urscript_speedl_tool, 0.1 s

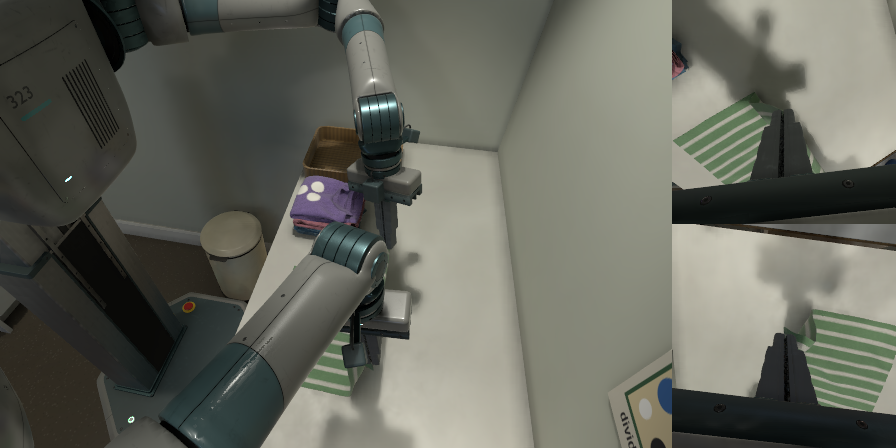R 52 598 260, 16 99 0, -97 16 20, 2. L 100 598 498, 13 97 -18, 80 -21 -56, 2. Base. Camera 772, -1 74 67, 100 1 0

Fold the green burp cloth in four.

speedl(in_tool([-0.010, 0.015, -0.010, 0.04, -0.01, 0.00]), a=5) # right
rq_move(254) # right
speedl(in_tool([-0.002, -0.022, -0.010, -0.04, 0.03, -0.03]), a=5) # left
rq_move(254) # left
set_base([0.000, 0.000, 0.00])
